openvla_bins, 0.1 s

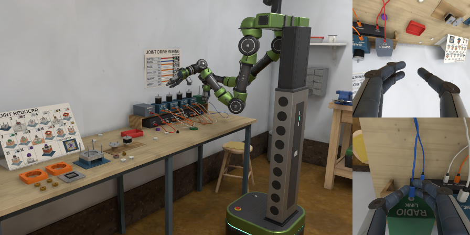R 259 -146 2713, -4 96 26, -56 20 -80, 5, tips 0 -10 144, 12 11 146, -12 13 147. L -44 -215 2043, -79 54 30, -37 -2 -93, 24, tips 0 22 145, 12 -20 146, -12 -20 146. Base. Camera 1443, 0 -97 -24

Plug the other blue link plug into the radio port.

127 128 129 130 127 130 0 128 128 128 128 128 128 128 128 128 128 128 128 128 128 128 49 128 128 128 128 128 128 128 128 128 128 128 128
